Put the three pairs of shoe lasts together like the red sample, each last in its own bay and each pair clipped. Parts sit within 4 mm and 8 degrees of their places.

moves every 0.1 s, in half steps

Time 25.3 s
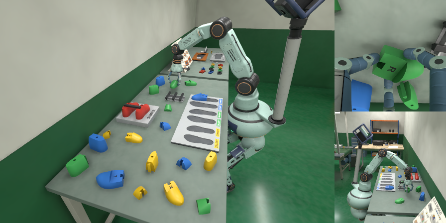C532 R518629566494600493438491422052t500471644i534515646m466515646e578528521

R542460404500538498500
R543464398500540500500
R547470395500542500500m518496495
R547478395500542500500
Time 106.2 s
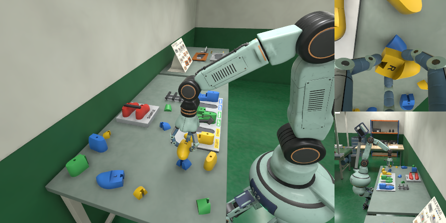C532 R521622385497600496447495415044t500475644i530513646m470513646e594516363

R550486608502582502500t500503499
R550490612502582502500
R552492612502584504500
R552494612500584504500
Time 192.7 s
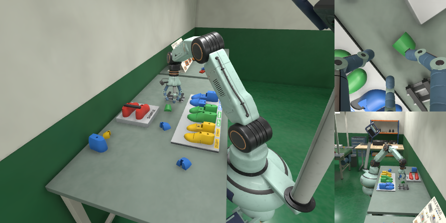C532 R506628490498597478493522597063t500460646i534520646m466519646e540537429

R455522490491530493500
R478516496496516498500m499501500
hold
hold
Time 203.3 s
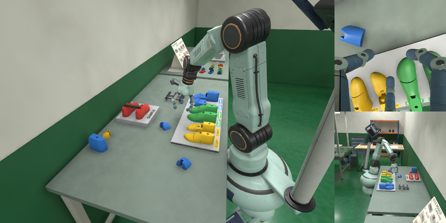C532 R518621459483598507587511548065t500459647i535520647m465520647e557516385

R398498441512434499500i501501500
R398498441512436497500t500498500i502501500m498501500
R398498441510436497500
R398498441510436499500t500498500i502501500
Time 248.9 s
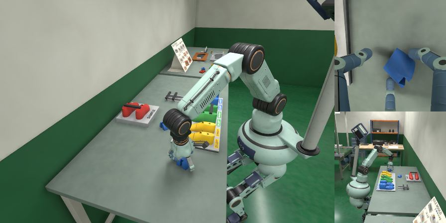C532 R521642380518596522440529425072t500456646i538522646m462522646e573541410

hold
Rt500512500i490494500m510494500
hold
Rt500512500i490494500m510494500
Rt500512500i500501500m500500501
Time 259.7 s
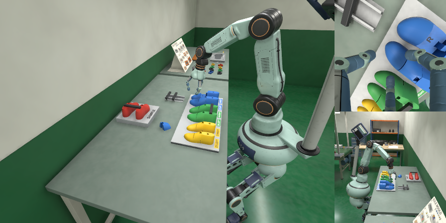C532 R543620512487599504595513472057t500464646i532519646m468519646e602517448

R399520563495502488500t500505500i496497500
R401530563497502488500t500505500i496497500m504498500
R405538561497500488500t500505500i496498500m504498500
R412542554497500490500t500501500i499500500m501499500
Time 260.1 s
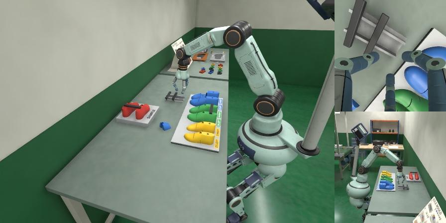C532 R522627526498600500596502471046t500470646i527516646m473516646e583530467

R435540540499502494500t500504499i495497499m505497499
R464532523500502498500t500501500i499500500m501500500
R485518509500500500500t500505499i494497499m506497499
Rt500500501i499500500m501500500
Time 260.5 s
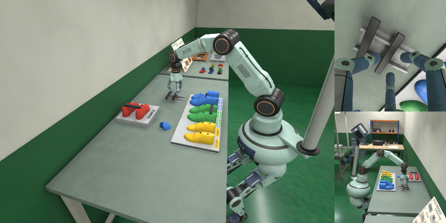C532 R515633530500600500596500470039t500473646i524514646m476514646e574539475

Rt500499501i501500501m500500501
R500500500i502501501m498501501
Rt500499500
R500508500
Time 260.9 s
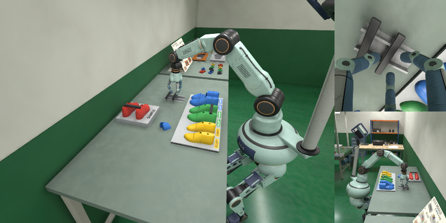C532 R515633530500600500596500470041t500471647i525515647m475515647e574539474

R500518498
R500526498
R500528500
R500520500
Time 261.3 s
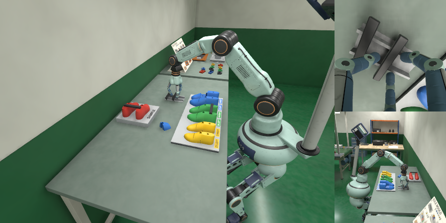C532 R515639530500600500596500470042t500471647i525515647m475515647e573541475

hold
hold
Rt500509500i493496500m507496500
Rt500512500i490494500m510494500
Rt500512500i489494500m511494500
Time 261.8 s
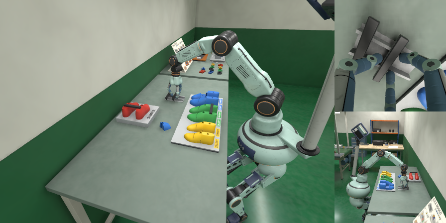C532 R515639530500600500596500470030t500478647i521512647m480512647e572541475

Rt500502499i497498499m503498499
Rt500505497i494496496m506496496
Rt500509495i490493494m510493494
Rt500511495i488492493m512492493
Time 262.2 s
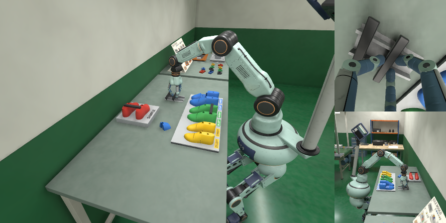C532 R514639530500600500596500470019t500481646i514509645m486509645e572541475

Rt500511495i491493495m509493495
Rt500512495i496494497m504494497
Rt500511496i494494497m506494497
hold
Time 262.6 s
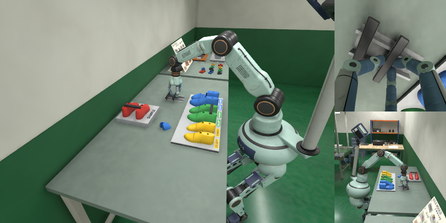C532 R514639530500600500596500470014t500482646i510509644m490509644e572541475

R500496500
R500484498
R502468496500498500500
R505452490500492500500
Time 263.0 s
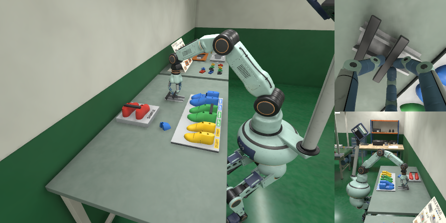C532 R515634529500600500596500472013t500482647i509509644m491509644e573539474

R510446477500480500500
R516452452500460500500
R522462430500440500500
R528468411500424500500t500511495i496493496m505493496
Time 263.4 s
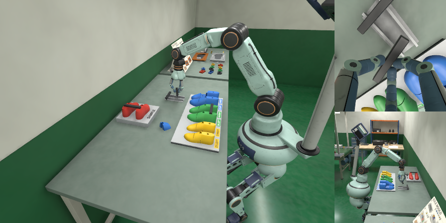C532 R518624517499600501600501507013t500482647i509509644m491509644e580531466

R533474399500416498500
R537480394500412498500
R537486398498412498500
R537488396498410498500
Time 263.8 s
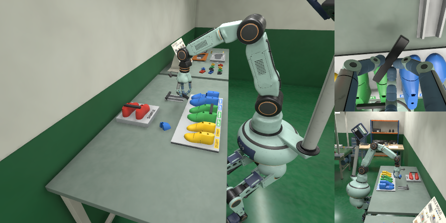C532 R526620494500600501574500568013t500482647i509509643m491509643e591522451

R537490396498412498500
R537492394498412500500i496492497m504492497
R537494392498412500500
R537494392498412498500
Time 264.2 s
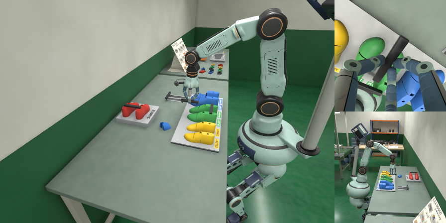C532 R534618471499600501516499599013t500482647i509509643m491509644e604516441

R535496395498412498500
R535496395498410498500
R537494394498412498500
R535494395498412498500
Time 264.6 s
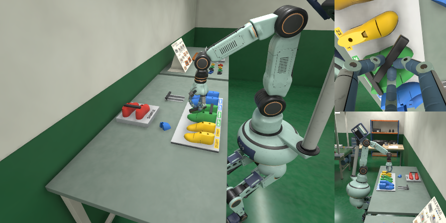C532 R542617447500600501450499587013t500482647i509508644m491509644e617514436

R535494395498412500500i495494496m505494496
R533496401496416498500
R530502409496424498500
R522512428498440498500
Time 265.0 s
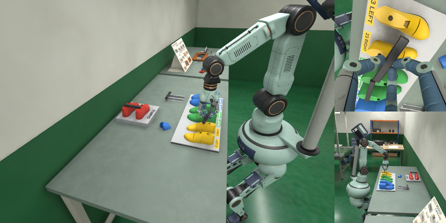C532 R550617427500600500410500543012t500482647i508509643m492509643e625513439

R516522450498458498500
R510528471498478500500
R505524486498490500500
R502514496
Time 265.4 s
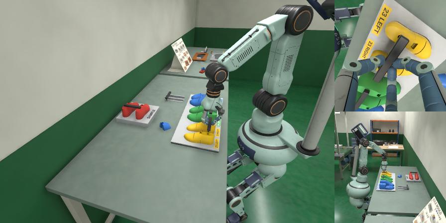C532 R552623421500600500404500528012t500482647i508509643m492509643e623513440

hold
hold
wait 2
R498502500
R498504500498502500500
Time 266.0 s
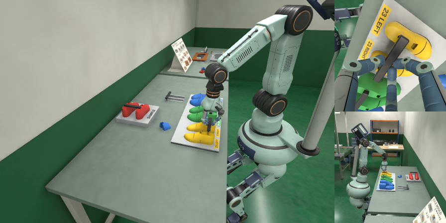C532 R552623421500600499404500528012t500482647i508509643m492509643e622513439

R498506500
R500508500
R500510500
R500512500
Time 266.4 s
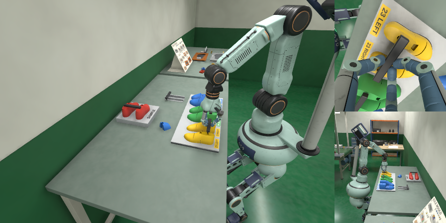C532 R551625421500600499404501529012t500482647i508509643m492509643e621513439

R500512500
R500510500
R500510500
R500510500
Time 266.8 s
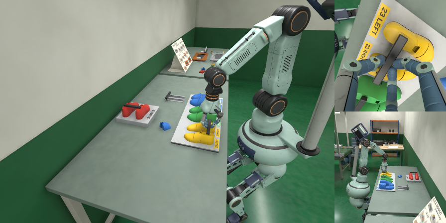C532 R551627421500600499404501529012t500482646i508509643m493509643e620513439

R500500500
hold
Rm502493498
hold
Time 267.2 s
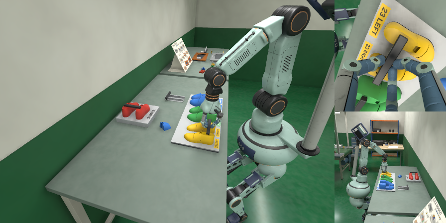C532 R551627421500600499404501529012t500482646i508509643m493509643e620513439

hold
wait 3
R500500500500502500500
hold
R500498500500502500500
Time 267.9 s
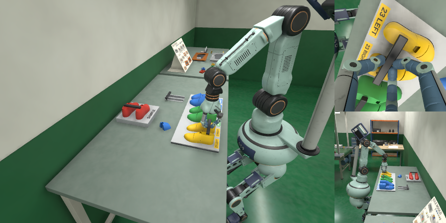C532 R551627421500600499404501529012t500482646i508509643m493509643e620513439

R502498500502504500500
hold
R502500502500502500500
R500502502
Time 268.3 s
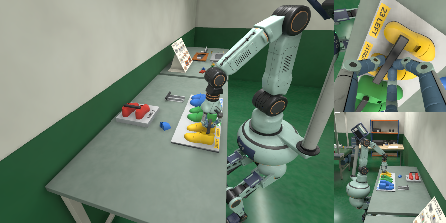C532 R552627421500600500405500532012t500482646i508509643m492509643e620513439

R500504500
R500506500
R500506500i497493497m502492497
R500506500
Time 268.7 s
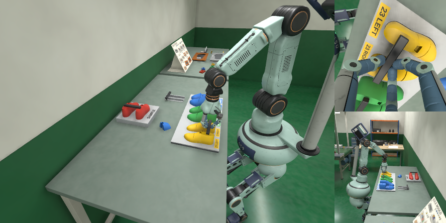C532 R552628421500600499405500532012t500482646i508509643m492509643e619513439

R500506498
hold
R500502500m504493497
hold
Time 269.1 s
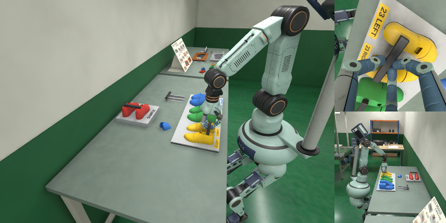C532 R552629421500600499405500532012t500482646i507509642m492509643e619513439

hold
Rt500510495i497495498m504494497
Rt500506497i501497500m499497499
Rt500498499i509501503m492501502
Rt500494500i513504504m487504503
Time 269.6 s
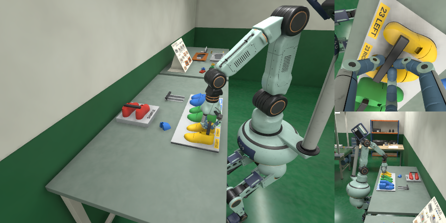C532 R552629421500600499405500532017t500480646i511510644m489510644e619513439

Rt500493501i514504504m486504504
Ri510503502m489503503
Ri504501501m496501501
Rt500500499i501500500
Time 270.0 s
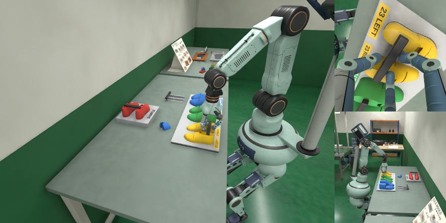C532 R552629421500600499405500532036t500474647i522513647m477513647e619513439

R500496500t500501500
R500486500
R498474502500500498500t500499500i501500500
R490464505502496498500
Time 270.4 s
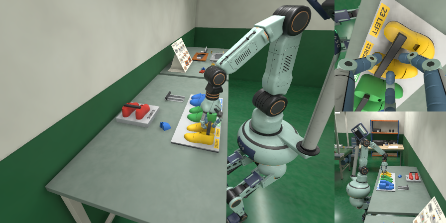C532 R551625422501600499405501531035t500475647i522513647m478513647e620513439

R479462508502490498500t500495500i504502500m496502500
R457474518503480494500
R436492530505468492500t500494500i505503500m494503500
R415508538505458490500t500493500i506504500m494504500
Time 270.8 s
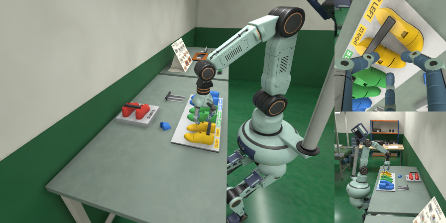C532 R541620427506600503401505513046t500469647i527515647m473515647e614514437

R405514542505452488500m495503500
R401516543507450485500t500491500i508505500m492505500
R399516543505450484500t500495500i505503500m495503500
R399518543503450484500t500493500i507504500m493504500
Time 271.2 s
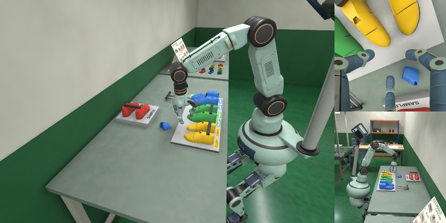C532 R519623436516598509405518476063t500460647i534520647m466520647e590522435

R403520543503450484500
R411522542501454486500
R425524535501462488500
R450522522501476492500t500499500
